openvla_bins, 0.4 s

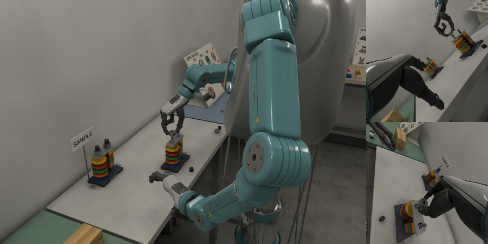R -40 32 1196, 0 90 44, -94 15 -31, 12, tips 15 28 124, 15 66 125, 6 44 63. L -56 223 978, -41 48 78, 49 83 -25, 96, tips 15 12 123, 21 -106 124, 4 -106 125. Base. Camera 710, 0 -90 -44

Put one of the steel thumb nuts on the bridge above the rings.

128 129 129 128 128 128 0 128 128 128 128 128 128 128 128 128 128 128 128 128 128 128 255 128 128 128 128 128 128 128 128 128 128 128 128
